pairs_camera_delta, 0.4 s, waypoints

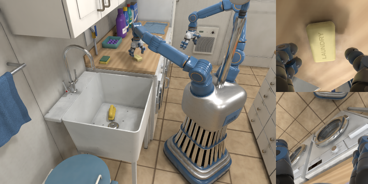R 424 -392 1510, 1 80 61, -85 33 -42, 115, tips 0 -72 116, 15 70 117, -15 70 117. L -7 -332 1560, 1 80 60, 86 -31 39, 78, tips 0 51 116, 15 -50 117, -15 -49 117. Camera 1650, -1 -80 -61

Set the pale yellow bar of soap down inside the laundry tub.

R: position x=+0 y=+0 z=+0 | L: position x=+1 y=+27 z=+27 rotation rx=+1.5 ry=-3.8 rz=-1.4 grip=-1 thumb thumb_x=+0 thumb_y=+0 thumb_z=+0 index index_x=+0 index_y=+0 index_z=+0 middle middle_x=+0 middle_y=+0 middle_z=+0
